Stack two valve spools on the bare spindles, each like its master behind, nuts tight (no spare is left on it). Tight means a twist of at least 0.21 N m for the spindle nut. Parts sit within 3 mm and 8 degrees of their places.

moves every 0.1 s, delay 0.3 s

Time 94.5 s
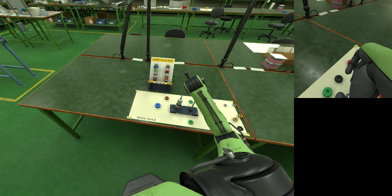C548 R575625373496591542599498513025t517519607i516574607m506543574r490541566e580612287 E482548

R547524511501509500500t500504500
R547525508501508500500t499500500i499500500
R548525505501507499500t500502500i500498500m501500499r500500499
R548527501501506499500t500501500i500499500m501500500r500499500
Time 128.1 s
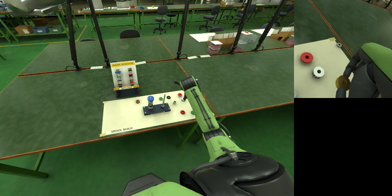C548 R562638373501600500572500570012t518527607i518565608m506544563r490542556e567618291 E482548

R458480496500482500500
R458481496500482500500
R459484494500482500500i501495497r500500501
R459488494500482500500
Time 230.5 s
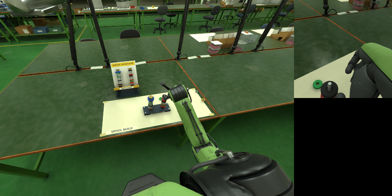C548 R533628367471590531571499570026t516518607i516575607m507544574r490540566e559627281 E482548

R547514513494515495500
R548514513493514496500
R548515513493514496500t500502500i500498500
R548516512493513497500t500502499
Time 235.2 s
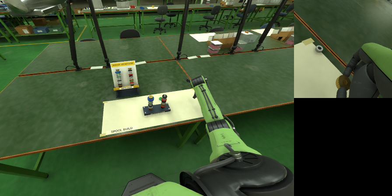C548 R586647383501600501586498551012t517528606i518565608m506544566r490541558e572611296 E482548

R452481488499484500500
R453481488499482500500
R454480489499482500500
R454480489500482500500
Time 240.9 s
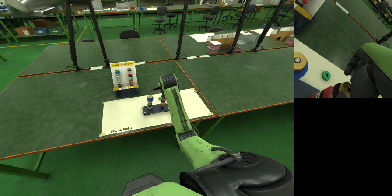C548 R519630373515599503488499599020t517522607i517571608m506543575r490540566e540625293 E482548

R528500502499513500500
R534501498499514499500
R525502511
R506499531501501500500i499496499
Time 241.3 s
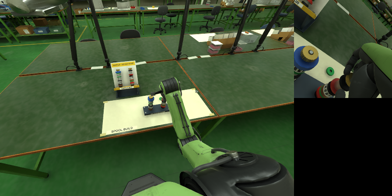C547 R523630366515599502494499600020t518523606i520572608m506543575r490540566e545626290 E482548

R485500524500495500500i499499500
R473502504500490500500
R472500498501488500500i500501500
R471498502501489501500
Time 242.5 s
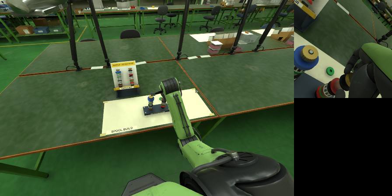C547 R524630366515599502494499600022t518523606i519575608m506543575r490540566e545626289 E482548

R486499523500495500500i500499500
R474501503500490500500i500501500
R472500498500488500500
R472499502501489500500t506501500
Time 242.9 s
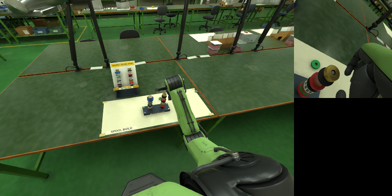C547 R531630372516599500505499600019t517523606i517570607m506543575r490540566e548623293 E482548

R480500489501492500500t506503499
R494500470500497500500t503503499
R513499477500505500500t500501500
R525498497500511500500t499500500
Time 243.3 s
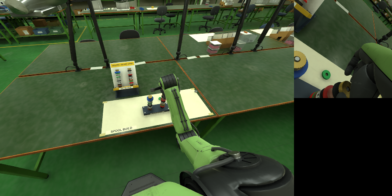C548 R520630373516599503488499599020t517522607i517571607m506543575r490540566e540625292 E482548

R527501502499513500500
R534502499499514499500t499499500i497500501
R528503512
R508500531500502500500i499494499
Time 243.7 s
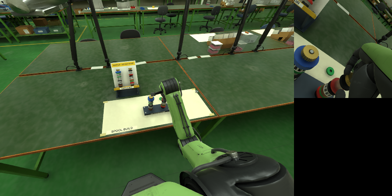C548 R525630366516599502495498600020t517523606i520574607m506543575r490540566e549626289 E482548

R484499523500495500500i500499500
R474500502500491500500
R484500489501493501500
R493499489t507502499
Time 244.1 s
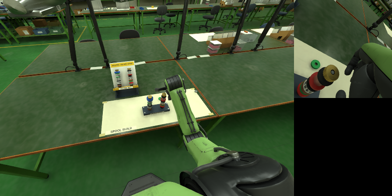C548 R531630374516599500504500600020t517522606i517571608m506543575r490540566e546623294 E482548

R498501494
Rt501501500
hold
Rt499500500
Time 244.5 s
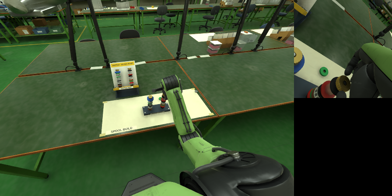C548 R525630371515599502496499600020t516522607i517571608m506543575r490540566e544625292 E482548

R500499500
hold
R501500497
R502500492
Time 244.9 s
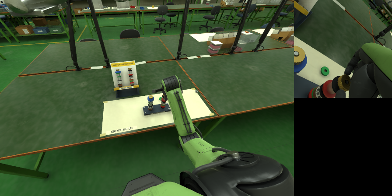C548 R525630370515599502496499600019t517523606i517571608m506543575r490540566e545625291 E482548

R508499488500503500500
R518499486499508500500
R518500500499509500500
R509500525500504500500i501494498
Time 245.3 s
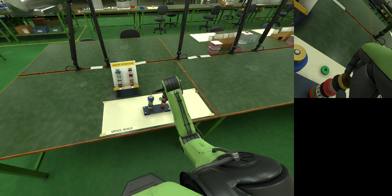C548 R526630368516599502497499600021t517523606i517574608m506543575r490540566e547626289 E482548

R495499531500497500500i500499499
R481500511500492500500
R474499498500489500500
R470498502501488500500t507500500
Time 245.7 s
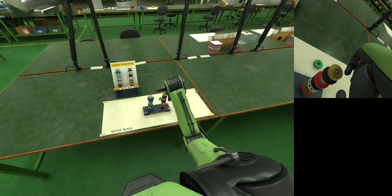C548 R531630373516599500505499600019t517523606i517570607m506543575r490540566e547623294 E482548

R474499498501491500500t510502499
R487501479501495500500t508505497
R506503471500502500500t501502499
R521500488500508500500t499500500i500500501
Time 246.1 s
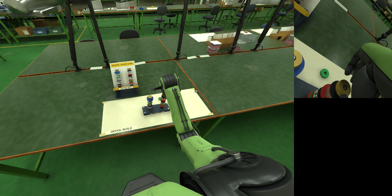C547 R520630374516599503489499599022t516520608i517571607m506543575r490540566e539624294 E482548

R526499501499512500500
R531501497499514499500
R528502503499511500500
R515500525i500493498
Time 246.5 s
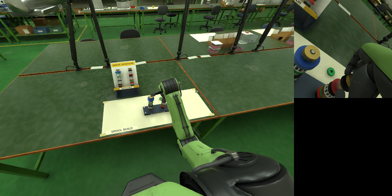C547 R524630367515599503493498600021t518523606i518574608m506543575r490540566e546626290 E482548

R495498531500498500500i500498499
R479501511500492500500
R474501498501489500500i500501500
R471500501501488501500
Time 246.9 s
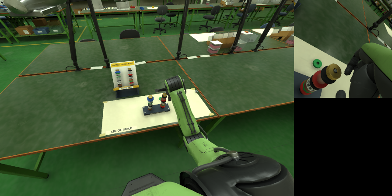C547 R531630373516599499505500600020t517523606i517571608m506543575r490540566e547622295 E482548

R473500496501491500500t510501500
R484501478501495500500t512505498
R505502473499501499500
R523499489500508500500t501500500
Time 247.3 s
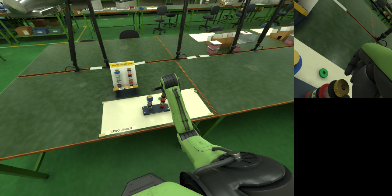C547 R520630374515599502489499599023t512519608i517571607m506543575r490540566e539625294 E482548

R528499501500512501500t498499500
R531501497499514499500
R525501503499511500500i499494499
R512498525i500493499
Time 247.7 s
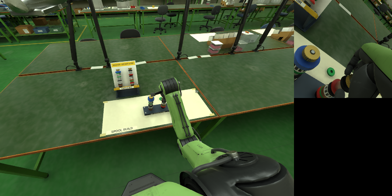C548 R522630366515599503491498600020t519523606i518573608m506543575r490540566e544627289 E482548

R494497531500498500500i500498500
R480500511500492500500i500501500
R474501497500489500500
R471500501501488500500t506501500i500501500
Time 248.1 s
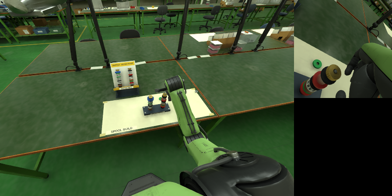C547 R531630371516599500506499600020t517522606i517571608m506543575r490540566e549623293 E482548

R474500497501490500500
R484501479501495500500t511505497
R504503474499501500500t504503498
R521501489500508500500t500501500
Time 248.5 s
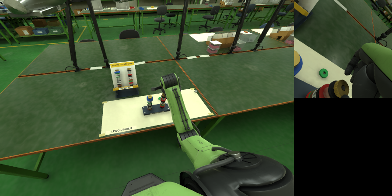C547 R520630374516599502489499599024t514519609i517571608m506543575r490540566e539624295 E482548

R527500501500512501500t498500501
R529502497499514500500
R525502502499511500500t499499500i500495499
R513500524i500494499
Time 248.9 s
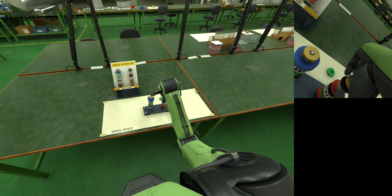C548 R524630367516599503493498600021t519523606i518575608m506543575r490540566e546626290 E482548

R496499529500497500500i500499500
R480500510500492500500
R473500498500489500500
R470498502501488500500
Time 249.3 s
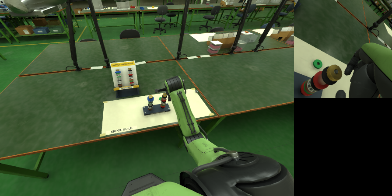C547 R531631373516599500505500600020t517522606i517570608m506543575r490540566e547623294 E482548

R474498497501490500500t509502499
R486500479t507505497
R505501471499502500500t502502499
R521499487500508500500t499501500
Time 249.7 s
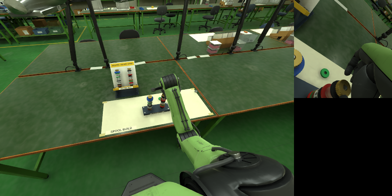C547 R520631374515599503489499599023t516519608i517571608m506543575r490540566e539625294 E482548

R524500503500511500500t498500500
R525502505499511499500
R527503507499509499500
R526502516
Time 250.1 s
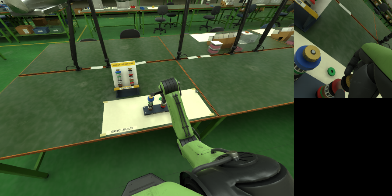C547 R522630366515599503491499600020t518523606i518572608m506543575r490540566e543627289 E482548

R508500498500500501500i494504503 B500500500
Ri496502501
R491500494501499501500i499500500
R491499499
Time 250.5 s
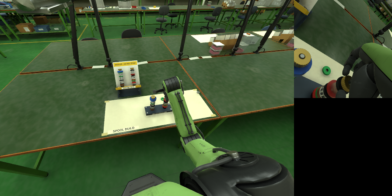C548 R531630370518598500500500600019t517523606i519569607m506543575r490540566e551624291 E482548

R495499499500500500500
R502500501i501495498
R501501503499499500500
R497501504499498499500i501496498
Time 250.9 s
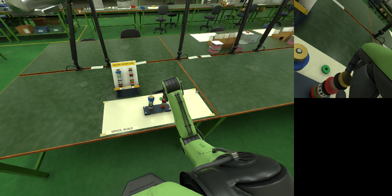C548 R526630367515599502498499600021t517523606i516574609m506543575r490540566e547626289 E482548

R496501505499498499500i500497499
R498501504500498499500
Ri500501501
R500500501
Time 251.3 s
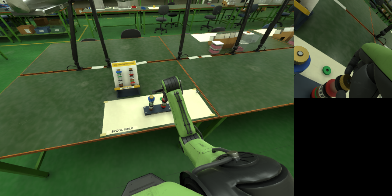C548 R525631369515599501497500600019t517523606i517570607m506543575r490540566e545625291 E482548

Ri500502501
hold
hold
R504499499500497497500
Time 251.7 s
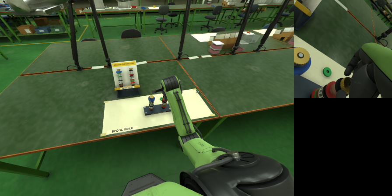C548 R525631369516599501495500600019t517523606i517570607m506543575r490540566e544625291 E482548

R507499499501493493500
R506499499501490492500
R502499500501489492500t500504500i500496500
R500500500501488492500t500505500i500495500
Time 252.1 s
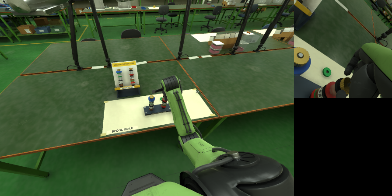C548 R526631369519598502492500600019t517523606i517571608m506543575r490540566e546625290 E482548

R499500500502488492500i500495500
Ri501495500
Rt500501499i501496498m500500499
R500500500500501501500t501511495i503487493m500500497r500500498
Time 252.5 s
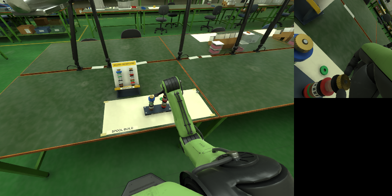C548 R527631370529596507477500597015t517526606i517568608m506543575r490540566e546626290 E482548

R500500499499502502500t502520491i504480488r500500497
R500500499499506504500t502522490i504479487m500500497
R500500499498511507500t502523489i504477487m500500497r500500497
R500500500498513509500t503523489m500500497r500500497
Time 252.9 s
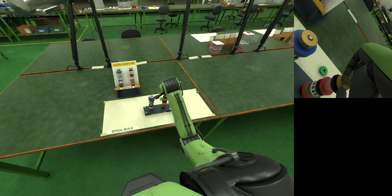C548 R527631370532594510472500596012t517527606i518565607m507543573r490540566e546626289 E482548

R500500500499513509500t504523488m500500497
R500500499499513509500m500500497r500500497
R500500499499514509500
R501501499500514509500t507524487m500500497r500501497
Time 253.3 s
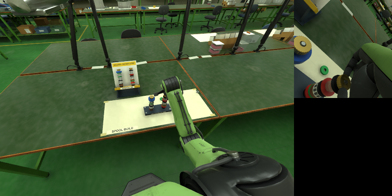C548 R527631370522597503488500599011t514528607i518565608m507544569r490540561e546625291 E482548

R501501499500514508500
R501501498501514508500t509524486m500500497r500501498
R501501498501513508500
R501501498500508505500
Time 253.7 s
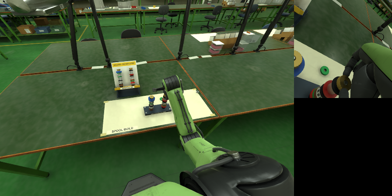C548 R526631369511599500506500600011t512528607i519565608m507544566r490540559e546625291 E482548

Rm500501499r500501499
hold
hold
R501500498t507513494i501487494
